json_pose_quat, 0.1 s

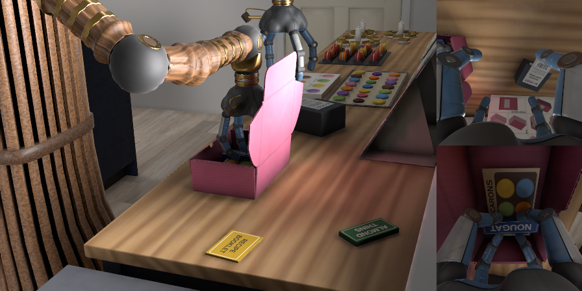R 510 62 849, -1 0 -100, -69 72 1, 49, tips 0 -33 179, 36 -1 178, -2 35 179, -38 2 178. L 522 325 1006, 0 0 -100, -71 71 0, 152, tips 0 86 179, 87 0 178, 0 -86 179, -86 0 179. Base. Camera 1049 -1338 1411, -38 86 -34, 92 39 -5
{"right": {"position": [0.510, 0.062, 0.849], "rotation": [0.002, 0.372, -0.928, -0.002], "gripper": 0.049, "thumb": [0.000, -0.033, 0.179], "index": [0.036, -0.001, 0.178], "middle": [-0.002, 0.035, 0.179], "ring": [-0.038, 0.002, 0.178]}, "left": {"position": [0.522, 0.325, 1.006], "rotation": [0.000, 0.382, -0.924, 0.000], "gripper": 0.152, "thumb": [0.000, 0.086, 0.179], "index": [0.087, 0.000, 0.178], "middle": [0.000, -0.086, 0.179], "ring": [-0.086, 0.000, 0.179]}, "base": [0.000, 0.000, 0.000]}

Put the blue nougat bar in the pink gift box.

{"right": {"gripper": 0.056, "thumb": [0.000, -0.037, 0.179], "index": [0.039, 0.000, 0.178], "middle": [-0.001, 0.039, 0.179], "ring": [-0.040, 0.001, 0.178]}, "left": {"position": [0.522, 0.324, 1.006], "rotation": [0.000, 0.382, -0.924, -0.001], "index": [0.086, 0.000, 0.178], "middle": [-0.001, -0.087, 0.179]}}
